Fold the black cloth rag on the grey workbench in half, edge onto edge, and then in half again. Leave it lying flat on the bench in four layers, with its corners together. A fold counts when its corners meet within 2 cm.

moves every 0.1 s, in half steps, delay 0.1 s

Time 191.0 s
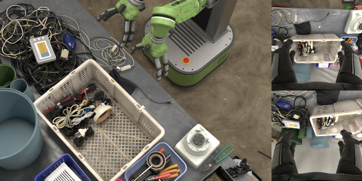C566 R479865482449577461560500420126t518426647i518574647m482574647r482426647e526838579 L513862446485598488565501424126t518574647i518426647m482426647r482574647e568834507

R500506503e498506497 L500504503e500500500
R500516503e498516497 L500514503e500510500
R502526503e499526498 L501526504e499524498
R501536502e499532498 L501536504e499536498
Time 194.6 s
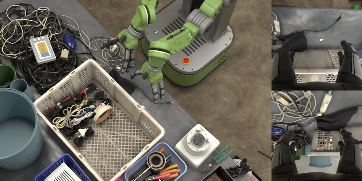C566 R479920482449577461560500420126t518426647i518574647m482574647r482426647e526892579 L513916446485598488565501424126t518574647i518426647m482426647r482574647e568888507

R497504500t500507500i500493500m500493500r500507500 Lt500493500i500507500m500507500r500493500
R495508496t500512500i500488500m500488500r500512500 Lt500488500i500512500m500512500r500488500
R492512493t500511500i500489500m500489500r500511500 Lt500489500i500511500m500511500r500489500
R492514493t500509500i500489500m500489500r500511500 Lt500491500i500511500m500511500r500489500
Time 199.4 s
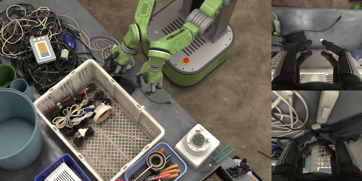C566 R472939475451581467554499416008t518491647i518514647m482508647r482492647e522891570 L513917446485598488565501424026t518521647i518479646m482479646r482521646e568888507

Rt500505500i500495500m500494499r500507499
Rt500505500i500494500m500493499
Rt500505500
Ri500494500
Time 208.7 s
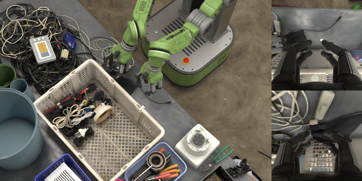C566 R475936473458583464565500424037t518474646i518526647m482526646r482474647e522890570 L513917446485598488565501424026t518521647i518479646m482479646r482521646e568888507

R501510502
hold
hold
hold
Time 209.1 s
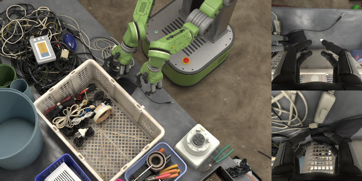C566 R475938473458583464565500424037t518474646i518526647m482526646r482474647e522891570 L513917446485598488565501424026t518521647i518479646m482479646r482521646e568888507

hold
R500502503
R500504503
R500506503
R501504502
R501506502
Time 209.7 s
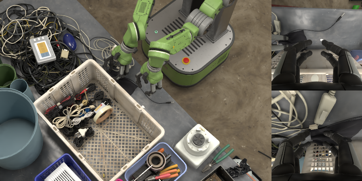C566 R475939473458583464565500424037t518474646i518526647m482526646r482474647e522891570 L513917446485598488565501424026t518521647i518479646m482479646r482521646e568888507

R501506502
hold
hold
Rt500504500i500496500m500495500r500506499
R498506504
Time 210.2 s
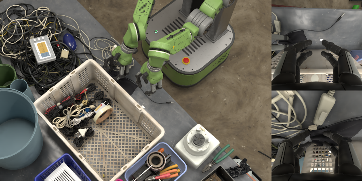C566 R475939473458583463565499424036t518474646i518525646m482526646r482474647e522891570 L513917446485598488565501424026t518521647i518479646m482479646r482521646e568888507

Rt500504500
R499508506t500504500i500496500m500495500r500504500
Rt500504500m500496500r500504500
Rt500504500i500496500m500496500
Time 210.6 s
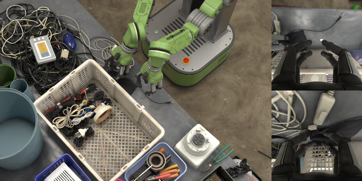C566 R475939473458583463565499424030t518479646i518524646m482520646r482480646e522891570 L513917446485598488565501424026t518521647i518479646m482479646r482521646e568888507

Rt500504500i500496500m500495500r500504500
Rt500504500r500504500
Rt500504500i500495500m500496500
Rt500504500i500500501m500495500r500504500
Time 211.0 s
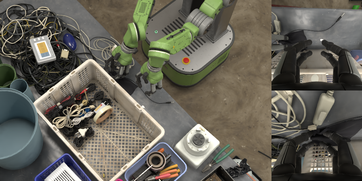C566 R475939473458583463565499424024t518483646i518523646m482515646r482484646e522891570 L513917446485598488565501424026t518521647i518479646m482479646r482521646e568888507

Rt500504500r500504500
Rt500504500m500495500r500504500
Rt500504500m500495500r500504500
Rt500504500m500495500r500504500
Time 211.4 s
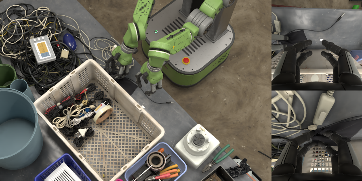C566 R475939473458583463565499424020t518488646i518524647m482510647r482489646e522891570 L513917446485598488565501424026t518521647i518479646m482479646r482521646e568888507

Rt500504500m500495500r500504500
Rt500504500m500495500r500504500
Rt500504500m500495500r500504500
Rt500505500m500494500r500505500
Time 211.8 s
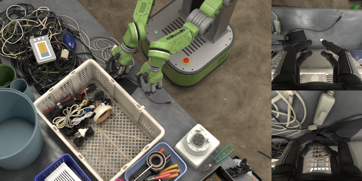C566 R475939473458583463565499424015t518493646i518524647m482506647r482492647e522891570 L513917446485598488565501424026t518521647i518479646m482479646r482521646e568888507

Rt500505500r500506500
Rt500505500r500507499
Rt500501500i500498500m500495498r500504498
Rt500504498i500492498m500488495r500510495
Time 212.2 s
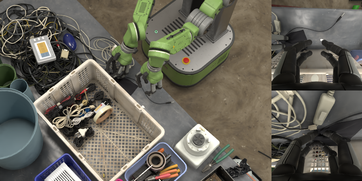C566 R475939473458583463565499424011t518498647i518524647m482505649r482493648e522891570 L513916446485598488565501424026t518521647i518479646m482479646r482521646e568888507

Rt500507496i500486496m500483492r500515493
Rt500508496i500485496m500483492r500516493
hold
Rm500484492
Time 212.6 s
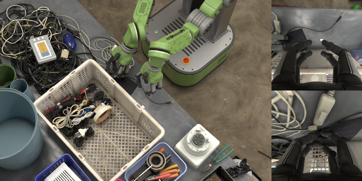C566 R475940473458583463565499424001t518501645i518518645m482504648r482493648e522891570 L513917446485598488565501424026t518521647i518479646m482479646r482521646e568888507

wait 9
R500498503500500500500
Rt500508496i500485495m500478488r500522489
R500496503t500512493i500481492m500473484r500526485
R502490503500500497500t500508496i500487496m500479489r500520490
R504482502499500493500t500504498i500493498m500485493r500514494
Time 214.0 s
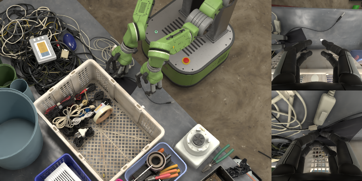C566 R475939473458583463565499424000t518501645i518517645m482504648r482494648e522891570 L513917446485598488565501424026t518521647i518479646m482479646r482521646e568888507

R501482502495502484500
R498488501492504476500
R498492504491504472500r500515493
R497492502491504469500
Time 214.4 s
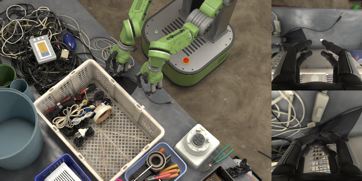C566 R476937473469586461563488423001t518501645i518517646m482504648r482493648e520890571 L513917446485598488565501424026t518521647i518479646m482479646r482521646e568888507

R497494502491504469500
R497494502490506467500
R498494504490506467500
R496494505490504467500
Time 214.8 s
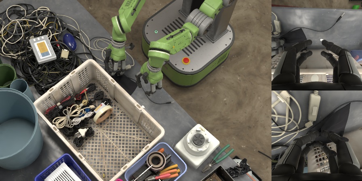C566 R476936473487588455555469422001t518501645i518517646m482504648r482493648e515888571 L513917446485598488565501424026t518521647i518479646m482479646r482521646e568888507

R496494505491504469500
R498494504492504471500
R500496503493502478500
R500498503493502485500
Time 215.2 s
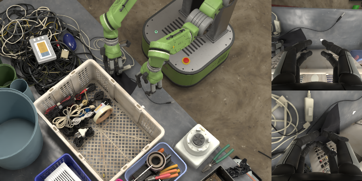C566 R476935473504587450544454423001t518501645i518517646m482504648r482493648e511887572 L513917446485598488565501424026t518521647i518479646m482479646r482521646e568888507

hold
R500498503500500497500
hold
hold
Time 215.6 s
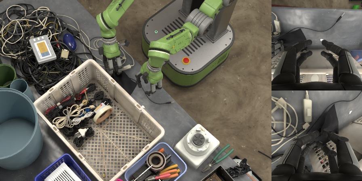C566 R476935473508585449542450424001t518501645i518517646m482504648r482493648e509886572 L513917446485598488565501424026t518521647i518479646m482479646r482521646e568888507

hold
hold
R500500503496502495500 L498500504500494500500
R500500503494506489500 L496502505500488500500
R500502503491510479500 L492508509498478501500
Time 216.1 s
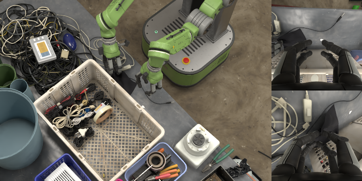C566 R476935473509585448541450424001t518501645i518517646m482504648r482493648e509886573 L513917446485598488566501425026t518521647i518479646m482479646r482521646e568888507

R500502503489514473500 L489510511498470501500
R499502506487514470500 L487514513498464501500
R501502504485514468500 L487514513498464501500
R500502503485516468500 L488514514498464504500
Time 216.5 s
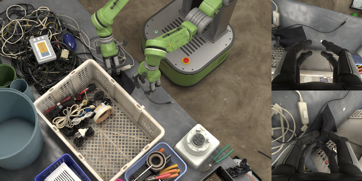C566 R476936473518579441525438425001t518501645i518517646m482504648r482493648e507888575 L511919447487598484580501440026t518521647i518479646m482479646r482521646e567889509

R500504503487516470500 L487512513498464504500
R501504504489512476500 L487512513498464501500
R502502503492506483500 L487514513498464501500
L487514513497464502500
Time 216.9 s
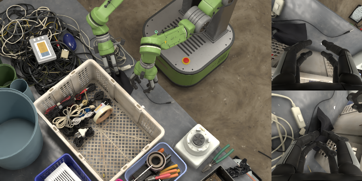C566 R476936473527568432503429430000t518501645i518517646m482504648r482493648e506890578 L508922450490598480593502462026t518521647i518479646m482479646r482521646e566890512

R500498500498502497500 L485516514497464502500
L481520518500464503500
L477524523500464503500
L474528525498464501500
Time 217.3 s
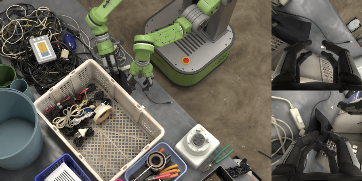C566 R476936473528566430499427431000t518501645i518517646m482504648r482493648e505890578 L505926452494597477599503487026t518521647i518479646m482479646r482521646e564890514

L472532526498468501500
L477534523498478501500
L485534517498486501500
L492524509
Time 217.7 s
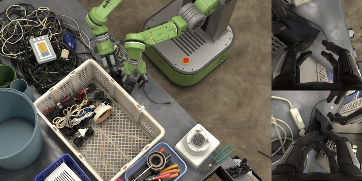C566 R476936473528566430499427431000t518501645i518517646m482504648r482493648e505890578 L499933457499597476599503510026t518521647i518479646m482479646r482521646e561890516

L496516505
hold
hold
hold
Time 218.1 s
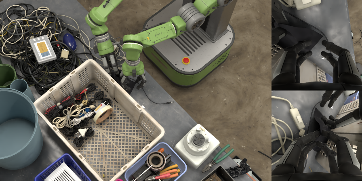C566 R476936473528566430499427431000t518501645i518517646m482504648r482493648e505890578 L498937458500597475599503512026t518521647i518479646m482479646r482521646e561891517

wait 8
L500500500
L498504501
L497508502
L495510504
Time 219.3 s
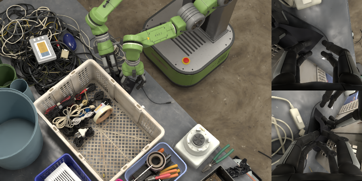C566 R476936473528566430499427431000t518501645i518517646m482504648r482493648e505890578 L498937458499597475599504512026t518521647i518479646m482479646r482521646e561891516

L497510502
L497506502
hold
hold
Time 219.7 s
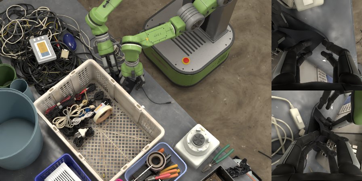C566 R476936473528566430499427431000t518501645i518517646m482504648r482493648e505890578 L497939458500597475599504512026t518521647i518479646m482479646r482521646e560892516

hold
L501500502
L501502502
L501504502
L501506502
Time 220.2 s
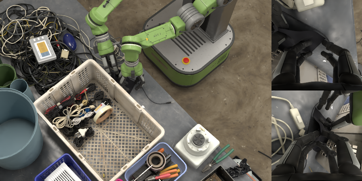C566 R476936473528566430499427431000t518501645i518517646m482504648r482493648e505890578 L497940458499597475599504512026t518521647i518479646m482479646r482521646e560892517

L501506502
L501506502
L501506502
hold
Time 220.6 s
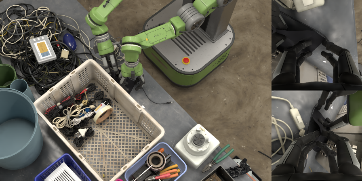C566 R476936473528566430499427431000t518501645i518517646m482504648r482493648e505890578 L497941458500597475599504512026t518521647i518479646m482479646r482521646e560892517

hold
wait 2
L500506500500500497500t500501500
L500506500501500494500
hold
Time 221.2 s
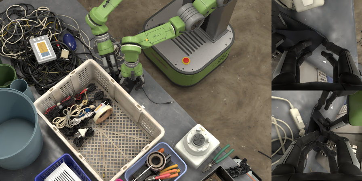C566 R476936473528566430499427431000t518501645i518517646m482504648r482493648e505890578 L497941458501597476599502512025t518521646i518479646m482479646r482521646e560892516

hold
R501498502
Li500499501
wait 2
Lt500499501i500501501m500502500r500498500
L501506502t500496500i500504500m500505500r500495500
hold
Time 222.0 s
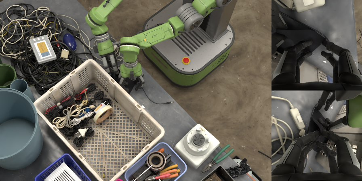C566 R476936474528566430499427431000t518501645i518517646m482504648r482493648e505890578 L496941458502597476599501512026t518521646i518480646m482479646r482521646e559891516

L498506501t500494500i500505500m500505500r500495500
L497506500t500495500i500505500m500505500r500495500
Lt500495500m500505500r500495500
L498506501t500495500i500505500m500505500r500495500
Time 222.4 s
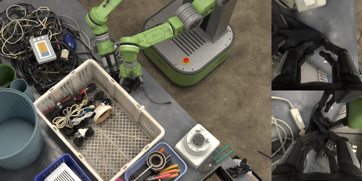C566 R476936473528566430499427431000t518501645i518517646m482504648r482493648e505890578 L496941458502597476599501512017t518517647i518484646m482485646r482515646e558891516

L498506501t500495500i500505500m500505500r500495500
L497504500t500495500m500505500r500495500
Lt500495500i500505500m500505500r500495500
L501506502t500495500i500505500m500505500r500495500
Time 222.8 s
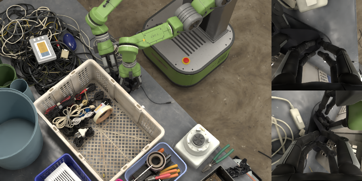C566 R476936473528566430499427431000t518501645i518517646m482504648r482493648e505890578 L495941458502597476599501512008t518513647i518489646m482491647r482509647e558890515

Lt500495500i500505500m500505500r500495500
L501506502t501494500i500505500m500506500r500494500
Lt501494500i500505500m500507499r500493499
Lt501493499i500506500
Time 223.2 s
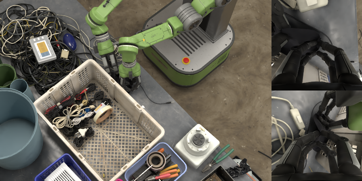C566 R476936474528566430499427431000t518501645i518517646m482504648r482493648e505890578 L495941458502597476599501512000t518509647i518493647m482493648r482507648e558890515

Lt500492499i500507499
Lt500493497i500508497m500510496r500490496
Lt500488495i500513494m500516493r500484493
L503508500501498502500t501483492i500520489m500522489r500478489
R501498502502500499500 L504502499504498505500t501478489i500527485m500528484r500472484
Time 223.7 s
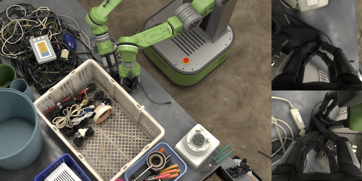C566 R476936474528566430499427431000t518501645i518517646m482504648r482493648e505890578 L495940458502597476599501512000t518509649i518493648m482494649r482506649e557890515

R501498502502502496500 L506494498509500508500m500529484r500471484
R504496502503502490500 L509486495517502515500i500527485
R505496504505504486500 L511480494520500520500t500481490i500524487m500526486r500474486
R508496507505504486500 L511484494523500523500t500482492i500522489m500523488r500477488
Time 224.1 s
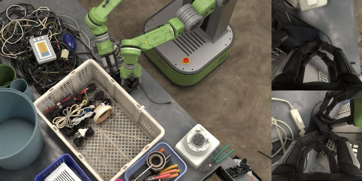C566 R477936474530566431496428430000t518501645i518517646m482504648r482493648e505890578 L496940458497598483599505512000t518508649i518494648m482495649r482505649e559890514

R509498508505504486500 L510492497524500522500t500487494i500515493m500517492r500483492
R508498507505504486500 L510494497524500522500i500516492r500483491
R506496505506504488500 L509494495524500522500i500515493m500516492r500484492
R508498507506504485500 L509496495524500522500
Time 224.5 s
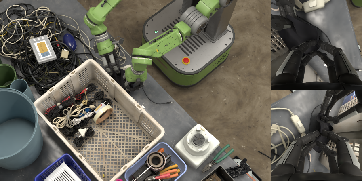C566 R478936475534565432487432428000t518501645i518517646m482504648r482493648e504889578 L497937457482598499597518514000t518508648i518493648m482495649r482505649e564889510

R508498507506504485500 L509496495524500522500
R505498506505504486500 L506498495524498522500
R505496506505506486500 L505498494524496522500
R505498506506506485500 L504498495526494520500
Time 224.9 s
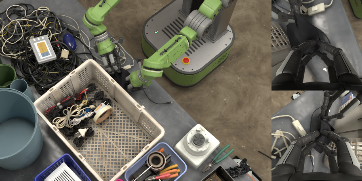C566 R480935475539564434478436426000t518501645i518517646m482504648r482493648e503888577 L498937456467593516593530519000t518508648i518493648m482495649r482505649e568889505

R506498505506506485500 L505498496525494519500
R505498504505506484500 L505500496526494518500
R505498504505508484500 L502498496524492514500
R502496503507512482500t501504498 L499496496522490508500
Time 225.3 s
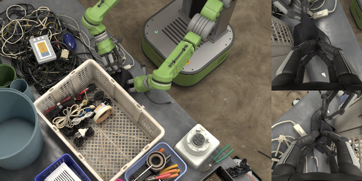C566 R481935476542562434468442425000t518501645i518517646m482504648r482493648e502887577 L499936455454583531588538529000t518508648i518493648m482495649r482505649e570888500

R501496502508514478500 L498496497520486502500
R499494498509516475500 L496496495519484498500
R495494496509516475500 L495494496516484495500
R495494496510518474500 L495494496515484493500
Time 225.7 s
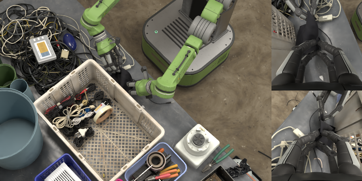C566 R481934476545559433453452426000t518501645i518517646m482504648r482493648e501885576 L498936454448577538583535543000t518508648i518493648m482495649r482505649e571885496

R495494496510518474500 L494496495515484493500
R494494495512518476500 L491496492517484492500
R491496492513518477500 L489496489515486491500
R487496490513516477500 L486496488513486490500
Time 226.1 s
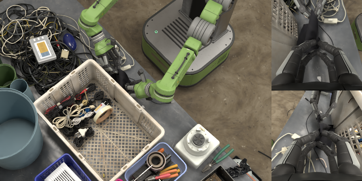C566 R480933475547556432436468430000t518501645i518517646m482504648r482493648e499883575 L496935453448575541579525556000t518508648i518493648m482495649r482505649e569882493

R488494491512514480500 L487496490511488491500
R492494496509512485500 L491496495508490494500
R496496498505508491500 L496496498505494496500
L498498501
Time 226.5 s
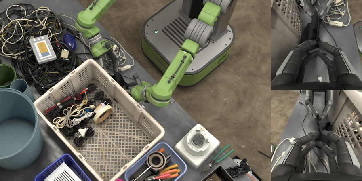C566 R477933472548555432426484435000t518501645i518517646m482504648r482493648e496880572 L493934450449574543576515564000t517508648i518493648m482495649r482505649e566878489

hold
hold
hold
hold
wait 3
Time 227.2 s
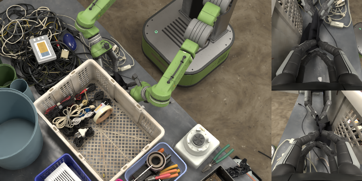C566 R477933472548555432425486436000t518501645i518517646m482504648r482493648e495879572 L493935450449574543575514565000t517508648i518493648m482495649r482505649e565877488

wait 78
R504498502498498504500 L504498502498502501500
R507498502496496511500 L506498501495506504500
R511496501492494519500 L509496498492510506500
R514496499488490524500 L512496499491514507500
R516496498488488527500 L513494497490518510500
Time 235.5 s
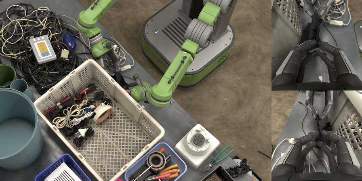C566 R478933472546556431428479434000t518501645i518517646m482504648r482493648e498881573 L494934450449574543577517561000t517508648i518493648m482495649r482505649e566878488

R516496498488488527500 L513496497489518511500
R516496498488490527500 L513496497489518511500
R516498501489490529500 L514496499489518509500
R516498501492490529500 L512494499489518509500
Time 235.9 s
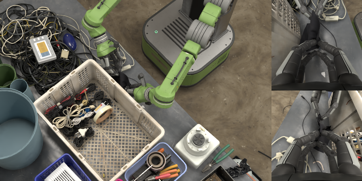C566 R481932471540559430439460431000t518501645i518517646m482504648r482493648e502884575 L496934449449574544582528550000t518508648i518493648m482495649r482505649e567879488

R517498499495488529500 L510496497489518509500
R517498499499488528500 L510498497491516507500
R519498498503490530500 L510498497492516506500
R520500500505490532500 L510500500492516503500
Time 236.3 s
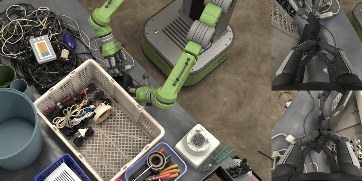C566 R484932471533564431455446429000t519501645i518517646m482504648r482493648e507887577 L499934448450574545586536537000t518508648i518493648m482495649r482505649e568879487

R520500500505490532500 L510502500492516503500
R519500498506490531500 L512500499491516505500
R519498498506490531500 L512500499492516506500
R520500500506490531500 L510500497491516505500
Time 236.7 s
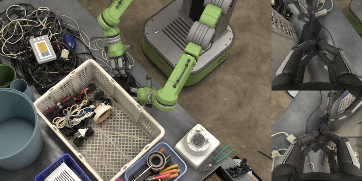C566 R488933470522573435473441424000t519501645i518517646m482504648r482493648e512887577 L501934447453575547588541525000t518508648i518493648m482495649r482505649e568878486

R520500500506490531500 L509500498491516505500
R518500501508490529500 L509498498491516505500
R517500499508492529500 L508500501494516505500
R517502499512492529500 L507500499495512504500
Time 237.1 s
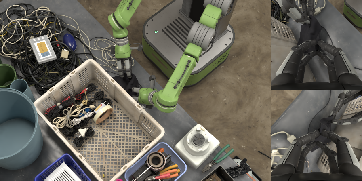C566 R491934470510580440492441420000t519501645i518517646m482504648r482493648e516888577 L503935446455576548589545512000t518508648i518493648m482495649r482505649e568878484

R514504499514494527500 L506500501495510504500
R512502499516496528500 L504500499494508502500
R511504501516498528500 L503500500496508501500
R513502500516496528500t500505497i500491497m500484491r500516492 L501500502497508502500
